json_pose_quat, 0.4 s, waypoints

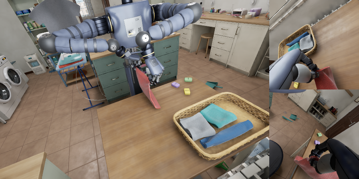R 288 -87 192, 0 5 -100, 0 100 5, 0, tips 16 44 122, 24 57 125, 6 55 124, -10 43 56, -22 41 51. L 497 -72 197, -25 -3 -97, -94 -23 25, 0, tips 13 -38 126, 20 -49 125, 8 -50 126, -10 -43 56, -22 -42 51. Base. Camera 1017 -300 584, -78 19 -59, 34 93 -15
{"right": {"position": [0.288, -0.087, 0.192], "rotation": [0.002, -0.002, 1.000, 0.024], "gripper": 0.000, "thumb": [0.016, 0.044, 0.122], "index": [0.024, 0.057, 0.125], "middle": [0.006, 0.055, 0.124], "ring": [-0.010, 0.043, 0.056], "little": [-0.022, 0.041, 0.051]}, "left": {"position": [0.497, -0.072, 0.197], "rotation": [0.091, 0.779, -0.615, -0.087], "gripper": 0.000, "thumb": [0.013, -0.038, 0.126], "index": [0.020, -0.049, 0.125], "middle": [0.008, -0.050, 0.126], "ring": [-0.010, -0.043, 0.056], "little": [-0.022, -0.042, 0.051]}, "base": [0.000, 0.000, 0.000]}

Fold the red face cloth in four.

{"right": {"position": [0.288, -0.126, 0.167], "rotation": [0.002, -0.002, 1.000, 0.023], "thumb": [0.018, 0.061, 0.114], "index": [0.022, 0.046, 0.120], "middle": [0.006, 0.045, 0.119], "ring": [-0.010, 0.043, 0.055], "little": [-0.021, 0.041, 0.051]}, "left": {"position": [0.498, -0.111, 0.172], "rotation": [0.118, 0.752, -0.644, -0.072], "thumb": [0.018, -0.069, 0.112], "index": [0.019, -0.035, 0.119], "middle": [0.004, -0.037, 0.118], "ring": [-0.010, -0.044, 0.055], "little": [-0.021, -0.041, 0.052]}}
